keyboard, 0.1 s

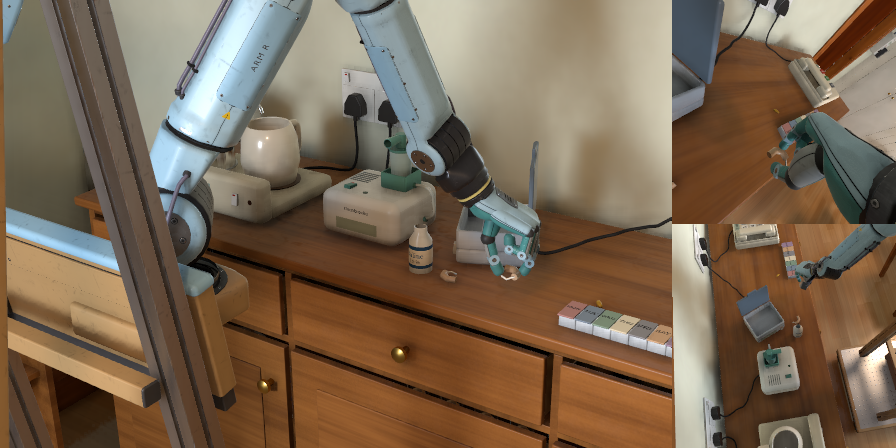R 248 710 1472, 0 100 0, 100 0 -6, 11, tips 15 29 124, 16 66 125, 6 43 67, -9 40 59, -21 40 54. Camera 1641, -1 39 92, 100 3 0

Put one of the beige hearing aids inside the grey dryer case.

> r1 x11
